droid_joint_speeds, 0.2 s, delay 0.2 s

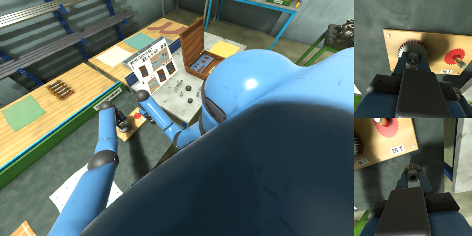R joints 3 12 102 0 -114 -2, 498 -234 86, 0 0 -100, 0 -100 0, 33. L joints -28 45 41 0 -86 28, 607 -67 50, -1 0 -100, 0 -100 0, 34. Torso joints 755. Base. Camera 76 -50 804, 34 -37 -87, -74 -67 0

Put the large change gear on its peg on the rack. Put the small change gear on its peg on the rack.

[0.00, 0.01, -0.01, 0.00, 0.00, 0.00, 1.00, 0.00, 0.02, -0.03, 0.00, 0.02, 0.00, 0.45, 0.000, 0.000, 0.000, 0.00]
